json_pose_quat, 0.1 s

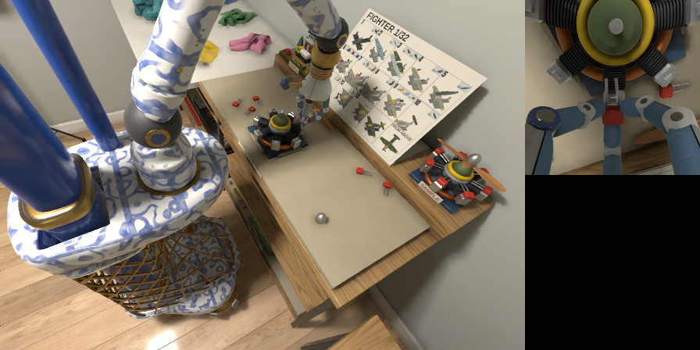R 494 4 949, 1 -1 -100, 82 57 0, 18, tips 0 -17 146, 16 9 146, -15 8 146. Base. Camera 37 -445 1451, 35 49 -80, 88 -47 10
{"arm": {"position": [0.494, 0.004, 0.949], "rotation": [0.005, 0.461, 0.887, -0.001], "gripper": 0.018, "thumb": [0.000, -0.017, 0.146], "index": [0.016, 0.009, 0.146], "middle": [-0.015, 0.008, 0.146]}, "base": [0.000, 0.000, 0.000]}

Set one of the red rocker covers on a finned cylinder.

{"arm": {"position": [0.491, 0.008, 0.945], "rotation": [0.001, 0.465, 0.886, -0.001], "gripper": 0.004, "thumb": [0.000, -0.009, 0.143], "index": [0.005, 0.003, 0.141], "middle": [-0.005, 0.003, 0.141]}}
